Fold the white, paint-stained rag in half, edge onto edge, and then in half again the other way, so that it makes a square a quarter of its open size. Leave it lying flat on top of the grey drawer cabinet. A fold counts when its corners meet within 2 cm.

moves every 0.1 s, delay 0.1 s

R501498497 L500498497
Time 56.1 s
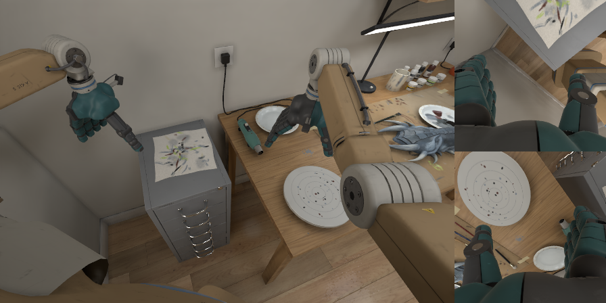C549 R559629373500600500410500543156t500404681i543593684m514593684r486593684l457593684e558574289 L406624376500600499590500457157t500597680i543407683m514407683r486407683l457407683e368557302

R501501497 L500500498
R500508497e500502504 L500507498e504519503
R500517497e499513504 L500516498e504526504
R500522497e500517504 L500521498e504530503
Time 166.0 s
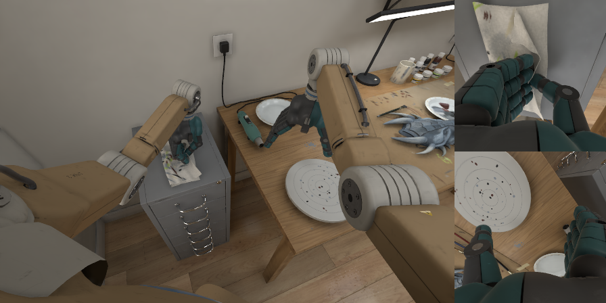C549 R558629372500600500410500543156t500404681i543593684m514593684r486593684l457593684e557575289 L456664394484599495593517533000t500513681i543495684m514495684r486495684l457495684e435603320

hold
hold
hold
hold
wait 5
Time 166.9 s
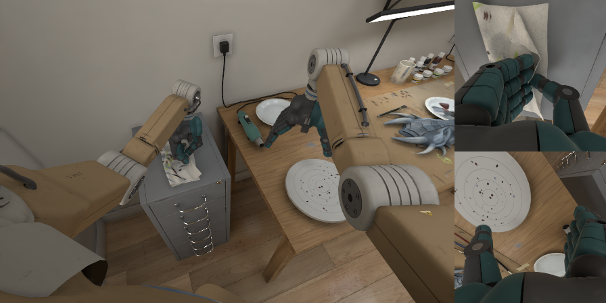C549 R558629372500600500410500543156t500404681i543593684m514593684r486593684l457593684e557575289 L456664394484599495593517533000t500513681i543495684m514495684r486495684l457495684e435603320

L500498498500505500500
L500498498500510499500
L500498498500512498500
L499497498500513498500
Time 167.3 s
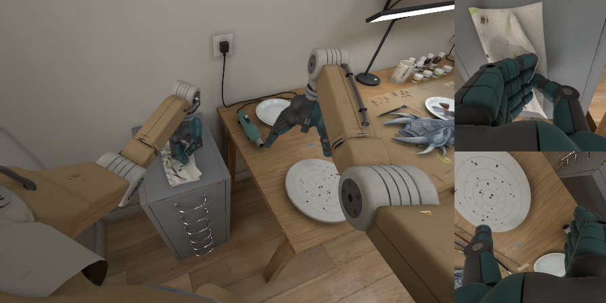C549 R558629372500600500410500543156t500404681i543593684m514593684r486593684l457593684e557575289 L456664394485599497597516521000t500513681i543495684m514495684r486495684l457495684e434603319

L499497498500512498500
L499499497500510498500
L500499498500506499500
hold
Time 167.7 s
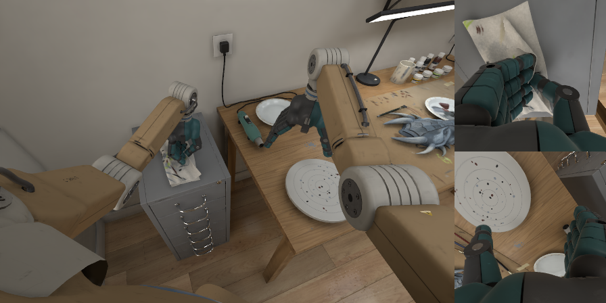C549 R558629372500600500410500543156t500404681i543593684m514593684r486593684l457593684e557575289 L455664393487599499599513506000t500513680i543495684m514495684r486495684l457495684e432604317

hold
L500498498
hold
hold
hold
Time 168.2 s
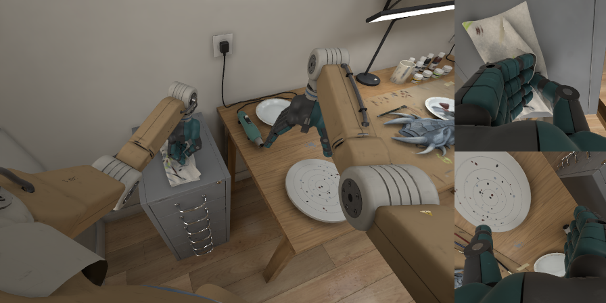C549 R558629372500600500410500543156t500404681i543593684m514593684r486593684l457593684e557575289 L455664393487599499599513506000t500513680i543495684m514495684r486495684l457495684e432604317

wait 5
L503497499t500477488i500509495m500510495r500510495l500509495
L505495500501500500500t500488493i500501497m500501497r500501497l500501497
L507491500501498499500t500503498i500489499m500495498r500495498l500489499
L507487500501494497500t500511500i500487500m500486501r500486501l500487500
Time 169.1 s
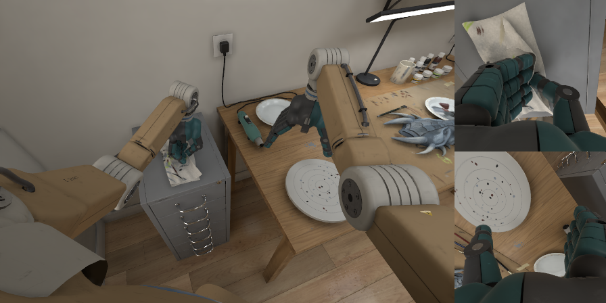C549 R558629372500600500410500543156t500404681i543593684m514593684r486593684l457593684e557575289 L457663394488599499599512508000t500513679i543492683m514492683r486492683l457492683e433604318

L504480502501489495500t500513501i500487501m500485501r500485501l500487501
L500475504502486494500m500490501r500490501
L496475505502484494500t500505501m500496500r500496500
L493478505501483495500
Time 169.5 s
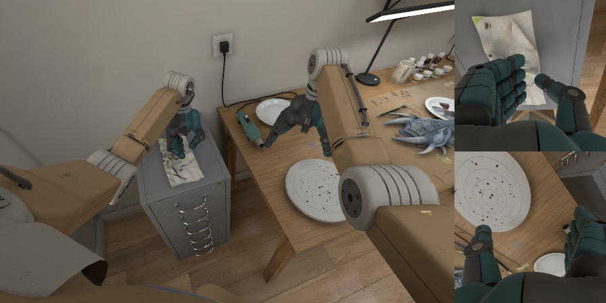C549 R558629372500600500410500543156t500404681i543593684m514593684r486593684l457593684e557575289 L458654396496600500596504528019t500524680i543479684m514479684r486479684l457479684e428601320

L489484504501482497500
L487490504501482498500
L485495504500483498500
L484497505500483499500
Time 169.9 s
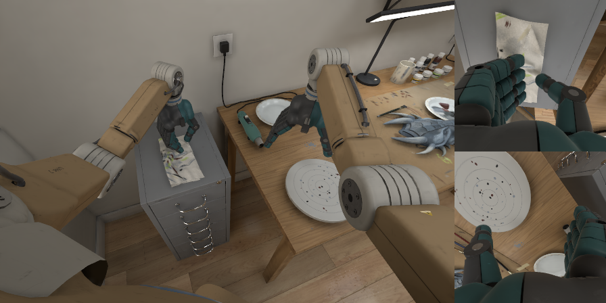C549 R558629372500600500410500543156t500404681i543593684m514593684r486593684l457593684e557575289 L452650399500600500585500552020t500524680i543479684m514479684r486479684l457479684e422597322

L484498504501482500500
L485498503501482500500
L484500503500483500500
L483501503500483500500
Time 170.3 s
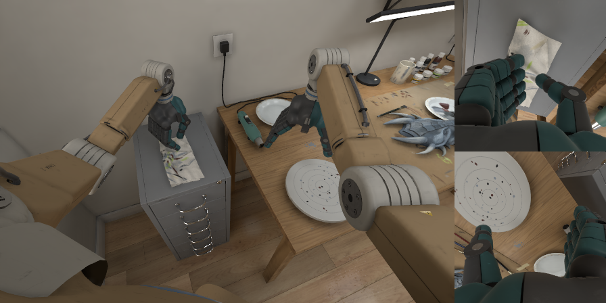C549 R558629372500600500410500543156t500404681i543593684m514593684r486593684l457593684e557575289 L445650401500600500568500574020t500524680i543479684m514479684r486479684l457479684e418595323

L483501503501483500500
L484500503501484500500
L486500502500487500500
L489500501500489500500
